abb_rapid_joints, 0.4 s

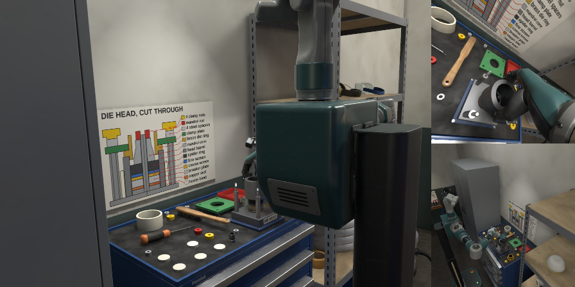R joints 103 86 -113 126 52 -63 63, 462 -331 147, -1 -2 -100, 98 -21 0, 70, tips 15 5 125, 25 90 126, 6 91 126, -10 43 56, -22 42 51. Torso joints 849. Base. Camera -296 634 496, 69 -70 -16, -72 -70 -4
MoveAbsJ [103.3,86.3,-112.6,126.5,51.5,-63.0,62.6], vmax, fine, tool0;
g_MoveTo 70.0;
Set_thumb [15.1,5.4,124.8];
Set_index [24.5,90.0,125.5];
Set_middle [6.1,90.8,125.5];
Set_ring [-9.8,43.5,55.7];
Set_little [-21.9,41.5,51.4];
Set_torso [848.8];
Set_base [0.0,0.0,0.0];

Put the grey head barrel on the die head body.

MoveAbsJ [102.5,86.2,-112.8,126.6,50.6,-62.6,63.2], vmax, fine, tool0;
g_MoveTo 55.1;
Set_thumb [17.8,48.6,116.1];
Set_index [22.0,66.6,124.3];
Set_middle [6.1,67.6,121.3];
Set_ring [-10.0,42.9,55.6];
Set_little [-21.4,41.1,51.8];
